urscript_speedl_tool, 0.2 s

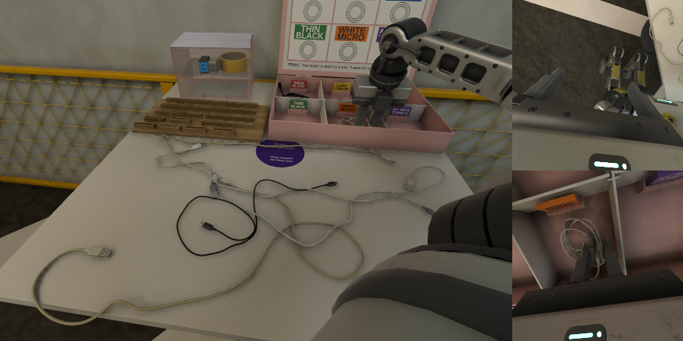R 278 328 542, 3 98 18, 99 0 -13, 24. L -377 -49 -146, 0 100 0, 77 0 64, 110. Base. Head -40 42. Camera 363, 0 67 74, 100 0 0

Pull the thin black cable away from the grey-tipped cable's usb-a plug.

speedl(in_tool([-0.037, -0.013, -0.110, -0.02, 0.16, 0.00]), a=5) # right
rq_move(199) # right
speedl(in_tool([0.000, 0.000, 0.000, 0.00, 0.00, 0.00]), a=5) # left
rq_move(0) # left
set_base([0.000, 0.000, 0.00])
set_head([0.00, 0.00])
